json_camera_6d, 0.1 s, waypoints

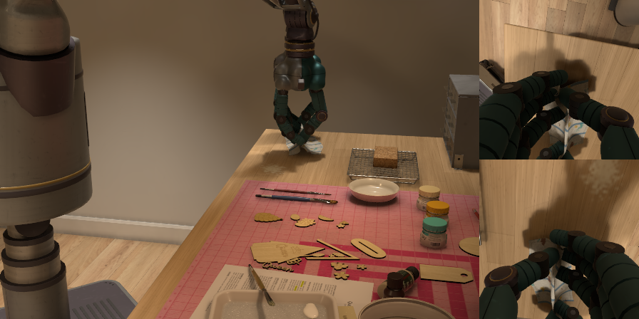R 176 -74 1833, 2 95 31, -100 0 6, 0, tips 0 -14 231, 37 -3 231, 0 13 235, -37 0 232. L 183 -126 1997, 1 95 30, 100 1 -6, 0, tips 0 14 231, 37 2 231, 0 -14 236, -37 2 231. Camera 558, -1 -95 -31
{"right": {"position": [0.176, -0.074, 1.833], "rotation": [-0.054, 0.309, -0.950, -0.998, -0.002, 0.056], "gripper": 0.000, "thumb": [0.000, -0.014, 0.231], "index": [0.037, -0.003, 0.231], "middle": [0.000, 0.013, 0.235], "ring": [-0.037, 0.000, 0.232]}, "left": {"position": [0.183, -0.126, 1.997], "rotation": [0.058, -0.302, 0.952, 0.998, 0.010, -0.058], "gripper": 0.000, "thumb": [0.000, 0.014, 0.231], "index": [0.037, 0.002, 0.231], "middle": [0.000, -0.014, 0.236], "ring": [-0.037, 0.002, 0.231]}}

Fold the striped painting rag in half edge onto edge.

{"right": {"position": [0.192, -0.130, 1.814], "rotation": [-0.045, 0.310, -0.950, -0.999, -0.003, 0.046], "gripper": 0.000, "thumb": [0.000, 0.003, 0.223], "index": [0.037, -0.004, 0.231], "middle": [0.000, -0.001, 0.230], "ring": [-0.037, -0.002, 0.230]}, "left": {"position": [0.199, -0.182, 1.980], "rotation": [0.057, -0.302, 0.952, 0.998, 0.014, -0.056], "gripper": 0.000, "thumb": [0.000, -0.004, 0.223], "index": [0.037, 0.003, 0.230], "middle": [0.000, 0.002, 0.230], "ring": [-0.037, 0.005, 0.230]}}
